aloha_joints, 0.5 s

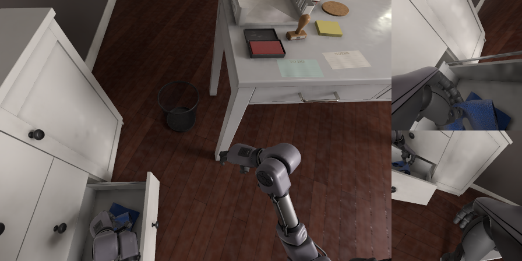R joints -11 10 139 30 -94 -24, 355 -223 487, 0 0 -100, 76 64 0, 60, tips 15 9 125, 24 84 125, 5 84 125, -11 40 66, -27 37 60. L joints -20 -1 100 -25 -47 39, 356 312 286, 2 2 -100, -88 -47 -3, 2, tips 11 -39 123, 21 -55 125, 5 -57 125, -12 -43 55, -28 -40 51. Torso joints 50. Base. Head -20 62. Camera 221 -22 1145, 44 -16 -88, -34 -94 0
[-0.350, -0.026, 1.741, -0.443, -0.828, 0.678, 0.02, 0.011, -0.039, 0.123, 0.021, -0.055, 0.125, 0.005, -0.057, 0.125, -0.012, -0.043, 0.055, -0.028, -0.040, 0.051, -0.197, 0.168, 2.432, 0.523, -1.647, -0.422, 0.63, 0.015, 0.009, 0.125, 0.024, 0.084, 0.125, 0.005, 0.084, 0.125, -0.011, 0.040, 0.066, -0.027, 0.037, 0.060, 0.050, 0.000, 0.000, 0.000, -0.350, 1.081]

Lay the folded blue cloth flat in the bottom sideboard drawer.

[-0.378, 0.124, 1.769, -0.086, -0.818, 0.242, 0.00, 0.017, -0.057, 0.116, 0.020, -0.047, 0.122, 0.005, -0.047, 0.121, -0.012, -0.042, 0.056, -0.027, -0.040, 0.051, -0.197, 0.168, 2.432, 0.523, -1.647, -0.422, 0.63, 0.016, 0.009, 0.125, 0.024, 0.085, 0.125, 0.005, 0.085, 0.124, -0.011, 0.040, 0.067, -0.027, 0.037, 0.060, 0.050, 0.000, 0.000, 0.000, -0.349, 1.081]
